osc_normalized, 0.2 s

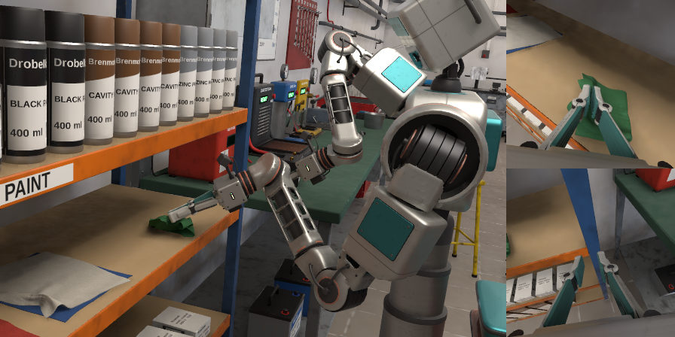R 483 -111 996, 81 -7 -59, -9 -100 0, 26. L 634 219 975, 79 41 -46, 46 -89 0, 3. Camera 71 1442 1424, 28 -93 -23, -95 -31 9

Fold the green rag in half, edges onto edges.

[0.000, 0.000, 0.000, 0.000, 0.000, 0.000, 0.64, 0.008, -0.020, 0.041, 0.018, -0.027, -0.006, 1.00]
